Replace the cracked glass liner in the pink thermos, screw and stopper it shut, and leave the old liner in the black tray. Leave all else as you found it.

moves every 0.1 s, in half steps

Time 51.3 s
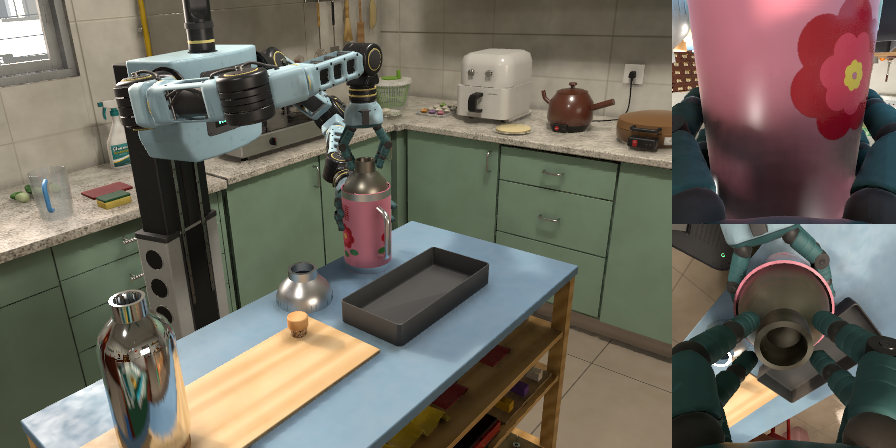C522 R512591569500600500600500506036t518476632i519528631m481529632r481471632e457543515 L512624569530526408595500531106t519561631i519438631m481435630r481562631e491590694

Rt500506499i500492499m500489499r500512499
Rt500500499i500494500m500499500r500506500
Rt500505498i500494498m500493498r500506498
Rt500514495i500481493m500479492r500519493
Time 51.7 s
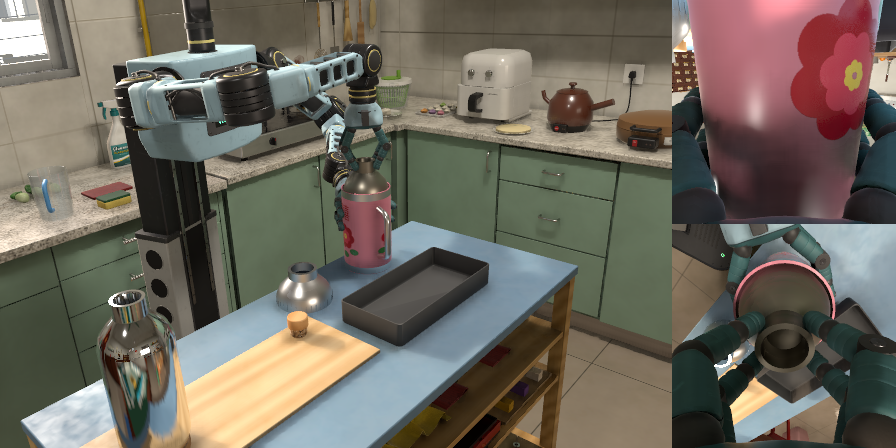C522 R512591569500600500600500506027t519478631i519522631m481524632r481478632e457543515 L512624569530526408595500531106t519561631i519438631m481435630r481562631e491590694

Rt500522491i500469485m500467485r500531485
R498498500t500522491i500467483m500464482r500534482
R498482500
R498456500
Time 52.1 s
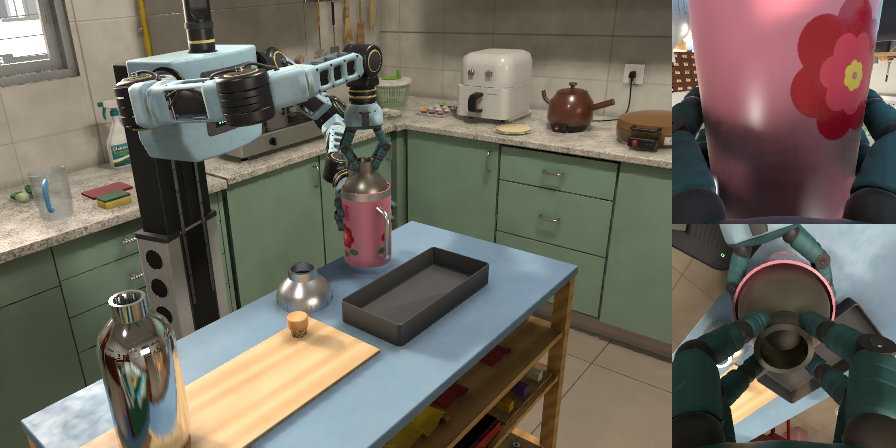C522 R512591569500600500600500506020t520483630i519519630m481522631r481479631e457543515 L512624569530526408595500531106t519561631i519438631m481435630r481562631e491590694

R496422499r500534482
R496390499 Lt500468503r501462503
R496370499e499436522
R496360499e494416529
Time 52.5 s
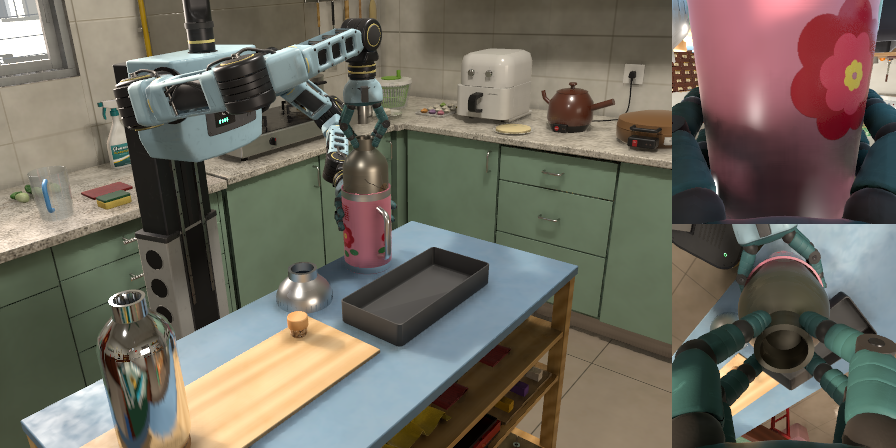C522 R512576568500600500600500506020t520483630i519519630m481522631r481479631e457536517 L512624569530526408595500531106t519561631i519438631m481435630r481563631e491590694

R496358501e487404536
R496358501e482400542
R496366501e479406547
R496384499e481426546
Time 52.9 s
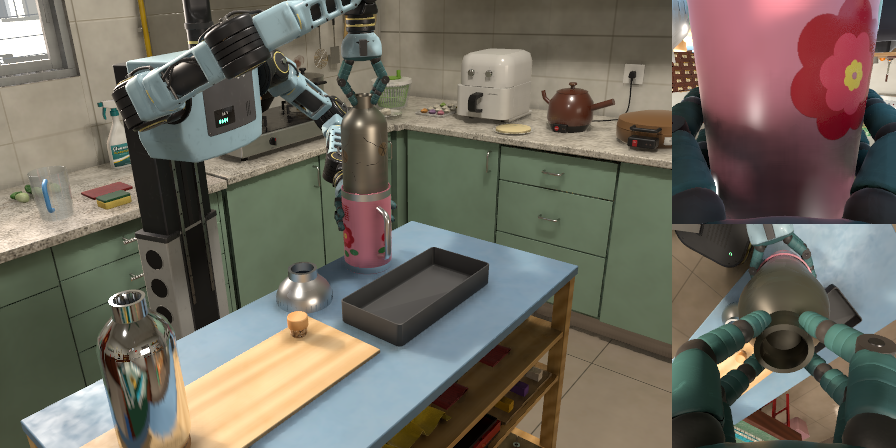C522 R512553569500600500600500506020t520483630i519519630m481522631r481479631e454520523 L512624569530526408595500531106t519561631i519438631m481435630r481563631e491590694

R498412486500506500500e485452532
R502444460500512500500e489476508
R507470424500524500500e480484483
R512488389498534500500e475490466
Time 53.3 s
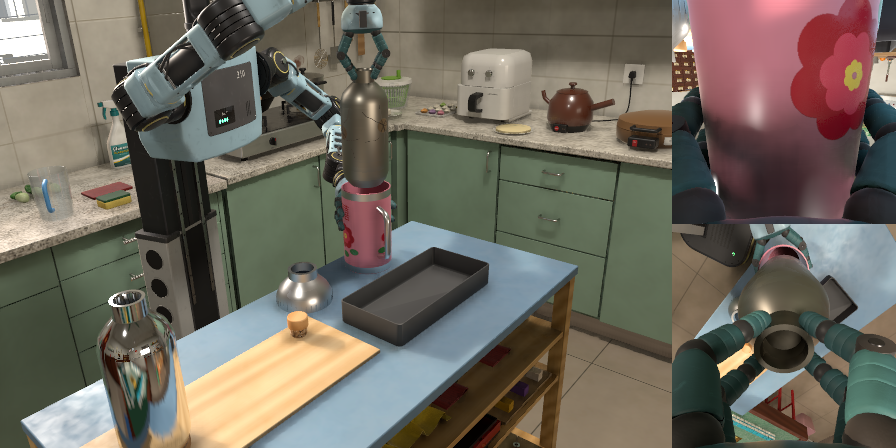C522 R513541564499600500600501500020t520483630i519519630m481522631r481479631e452513525 L512624569530526408595500531106t519561631i519438631m481435630r481563631e491590694

R514498363498544500500t498518492i501468483m501465482r501533482e470496457
R514504348498548500500
R515512344500550500500
R517520345500550500500i501469483m501466482r501533482
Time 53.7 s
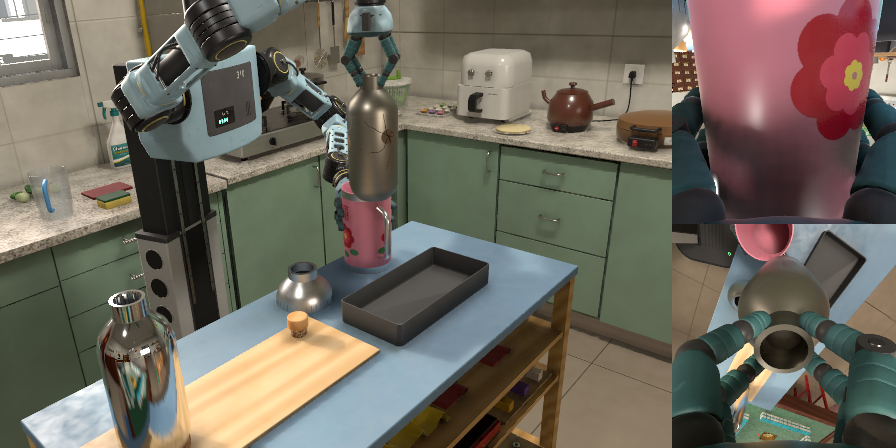C522 R516542540499600501597501474020t520483630i519519630m481522631r481479631e448513518 L512624569530526408595500531106t519561631i519438631m481435630r481563631e491590694

R516532351498548498500
R514548361498546498500
R512568376498540500500i501469483m501466482r501533482
R509586394498534500500i501469483m501466482r501533482
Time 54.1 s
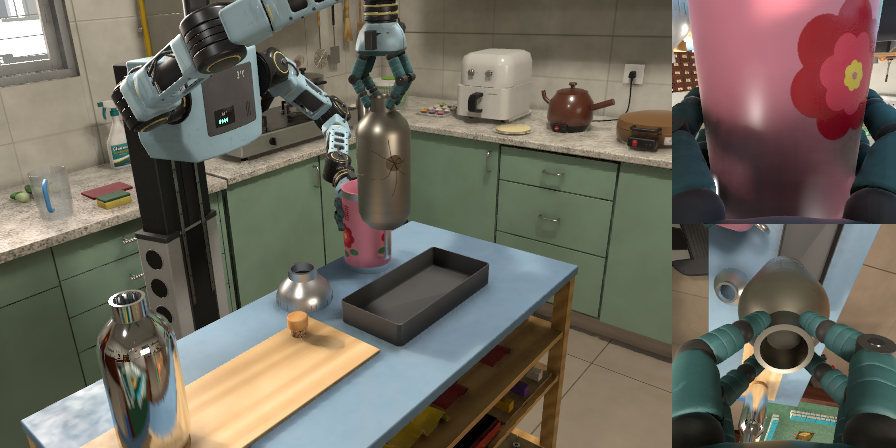C522 R519549517500600501586501450020t520483630i519519630m481522631r481479631e446518512 L512624569530526408595500531106t519561631i519438631m481435630r481563631e491590694

R508600418498526500500i501469483m501466482r501533482
R504610442498518500500i501469483m501466482r501533482
R501606466498512500500i501469483m501466482r501533482
R499592482i501469483m501466482r501533482
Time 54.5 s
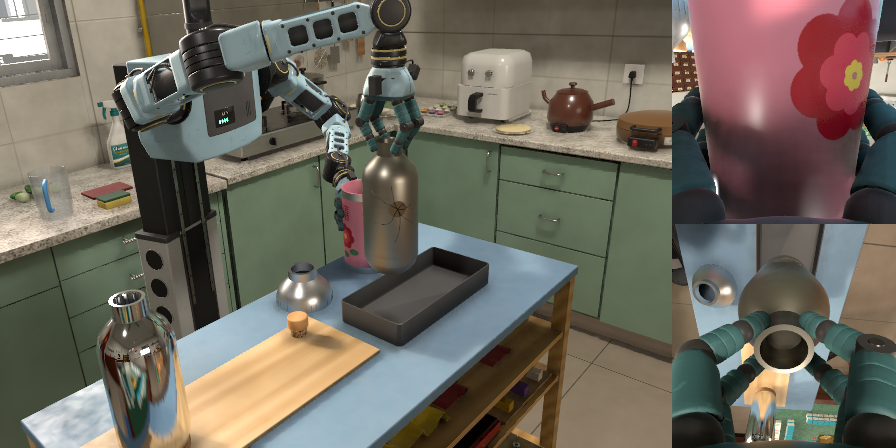C522 R521565505499600501580501440020t520483630i519519630m481522631r481479631e446526505 L512624569530526408595500531106t519561631i519438631m481435630r481563631e491590694

R497564493i501469483m501466482r501533482
R496534497i502469483m502466482r501533482
Ri502469483m502466482r502534482
Rt498518493i502469483m502466482r502534482
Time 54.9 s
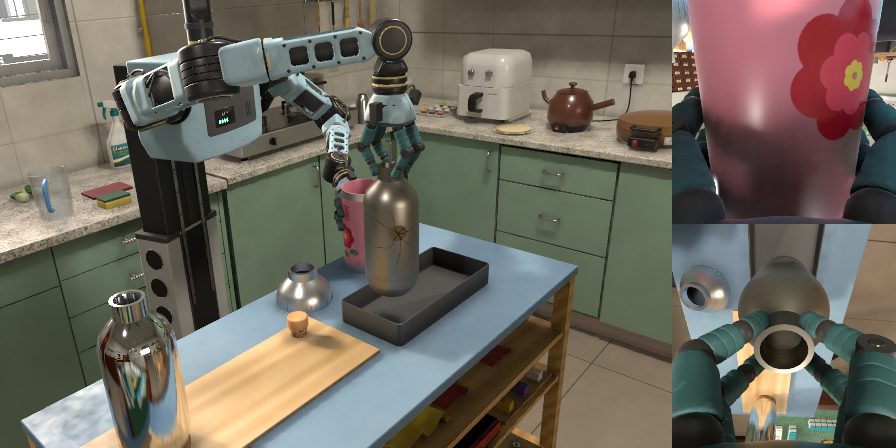C522 R521575504500600500579500438020t520483630i519519630m481522631r481479631e445530503 L512624569530526408595500531106t519561631i519438631m481435630r481563631e491590694

Ri502469483m502466482r502534482
Ri502469483m502466482r502534482
Ri502469483m502466482r502534482
Ri502469483m502466482r502534482
Ri502469483m502466482r502534482
R497496504i502469483m502466482r502534482
Ri502469483m502466482r502534482
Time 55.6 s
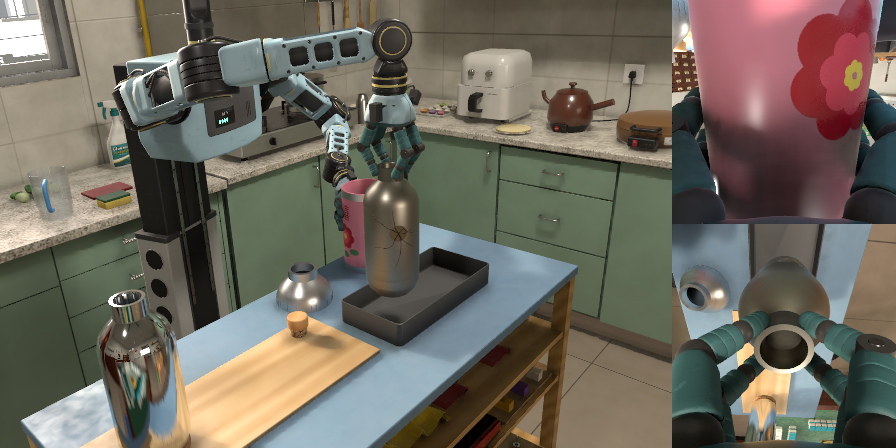C522 R521575504500600500579500438020t519483630i519519630m481522631r481479631e445530503 L512624569530526408595500531106t519561631i519438631m481436630r481563631e491590694

Ri502469483m502466482r502534482
Ri502469483m502466482r502534482
Ri502469483m502466482r502534482
Ri502469484m502466482r502534482
R496500501i502469484m502466482r502534482
R493518503i502469483m502466482r502534482e496502497
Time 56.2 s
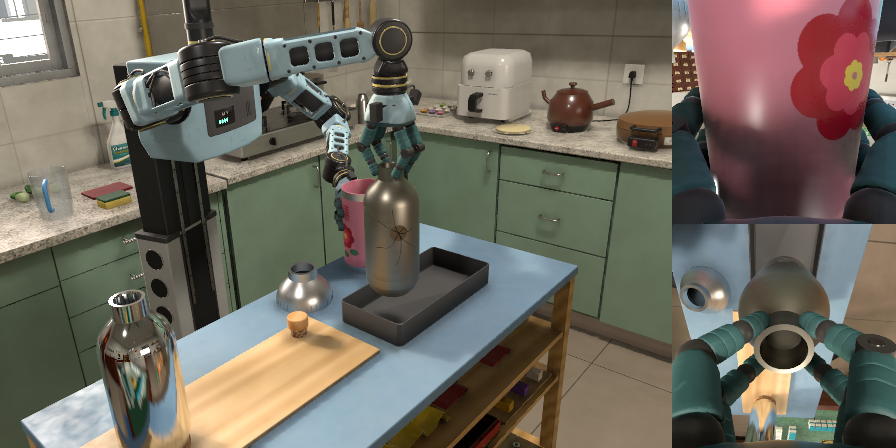C522 R521575504500600500579500438020t519483630i519519630m481522631r481479631e445530503 L512624569530526408595500531106t519561631i519438631m481435630r481563631e491590694

R491538507i502469483m502466482r502534482
R491556507i502469483m502466482r502534482
R493562503i502469484m502466482r502534482
R496560501i502469484m502466482r502534482
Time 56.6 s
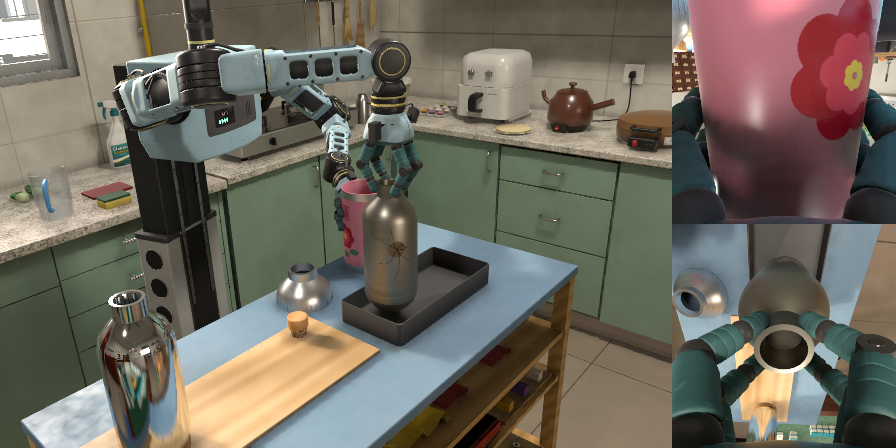C522 R520585505500600500579500438020t519483630i519519630m481522631r481479631e444532501 L512624569530526408595500531106t519561631i519438631m481435630r481563631e491590694

R496552499i502469483m502466482r502534482
R496540501t498518493i502469483m502466482r502534482
R496526501i502469484m502466482r502534482
Ri502469484m502466482r502534482
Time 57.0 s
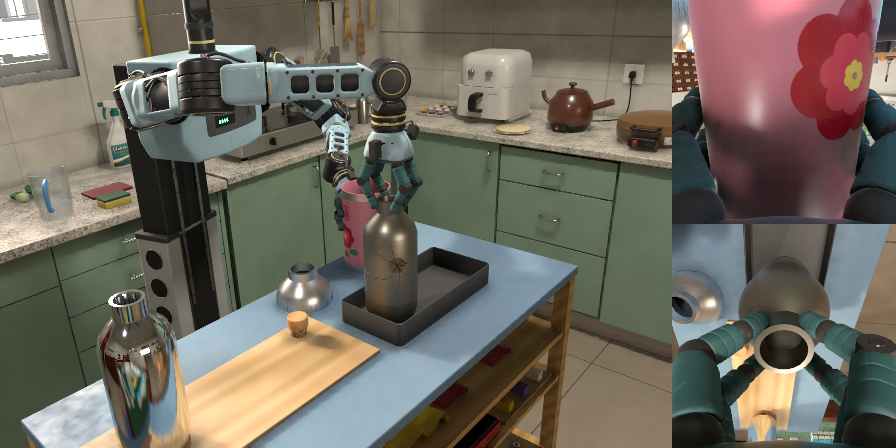C522 R520592505500600500579500438020t519482630i519519630m481522631r481479631e444535500 L512624569530526408595500531106t519561631i519438631m481435630r481563631e491590694

Ri502469484m502466482r502534482
Ri502469484m502466482r502534482
Ri502469484m502466482r502534482
R498498500i503469484m502466482r502534482
Ri503469484m503466482r502534482
Ri503469484m503466482r503534482
R498500502t499509497i501483493m501481493r501518493
R498500502500502500500t500501500i500501500m500501500r500501500
R498500502500504500500t500498500i500502500m500502500r500498500
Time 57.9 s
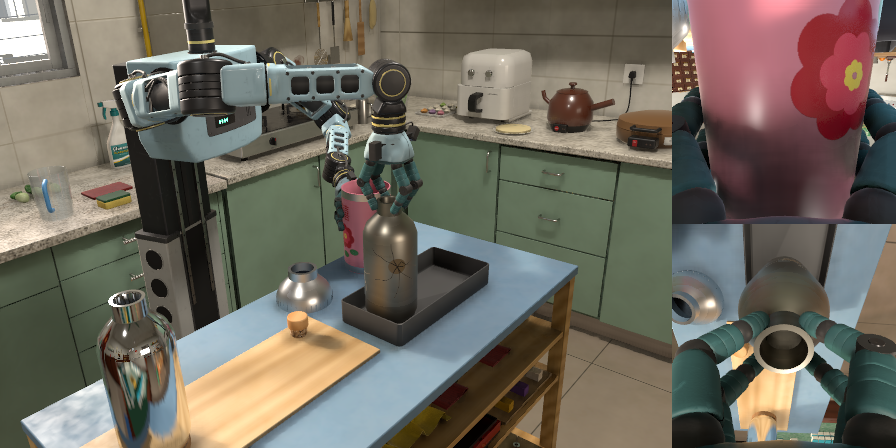C522 R520592505500600500579500438022t519482630i519520630m481523631r481478631e444536500 L512624569530526408595500531106t519561631i519438631m481436630r481563631e491590694

Rt500496500i500504500m500504500r500496500
R496500499500504500500t499488500i500510500m500509500r500490500
R496496499500504500500t499473500i500525500m500523499r500476499 Li501539503r501463503
R496482499500504500500t499471500i500528500m500525499r500473499
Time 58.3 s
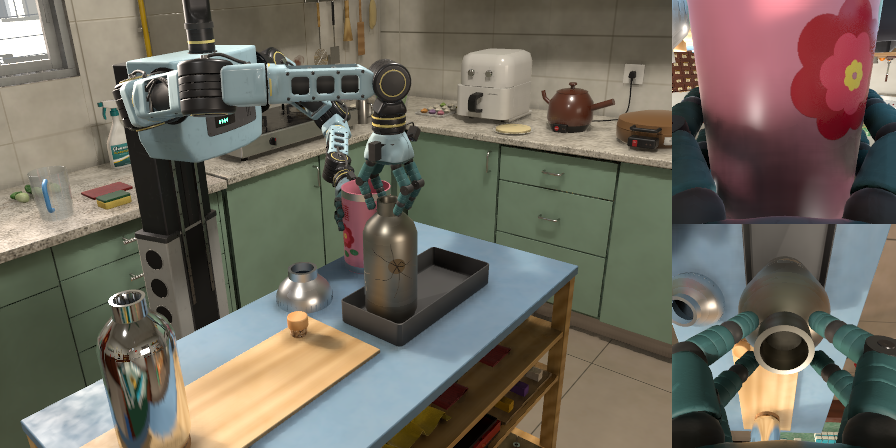C522 R520592505500600500577500437037t519473630i519526631m481529631r481472631e444536500 L512624569530526408595500531106t519561631i519438631m481435630r481563631e491590694

R498460500t500481500i500520500m500518500r500481500
R491450495500504498500r500491500
R478454485500510498500
R455464463500518500500
